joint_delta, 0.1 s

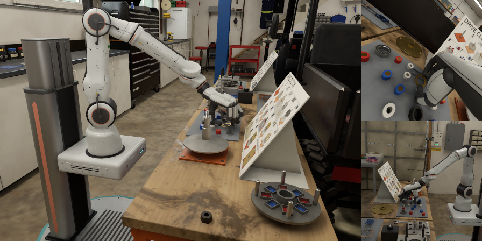R joints -25 -4 128 -60 26 63, 571 177 2, 15 -1 -99, 99 -1 15, 21, tips 24 37 155, 24 97 156, 9 62 105, -14 57 94, -30 55 85. Torso joints 317. Base. Camera 647 -954 419, -23 91 -33, 97 25 1

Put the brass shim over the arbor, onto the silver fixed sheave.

R500501501497499503496t500502499i500496499m500499496r500500496l501500497 B500500500
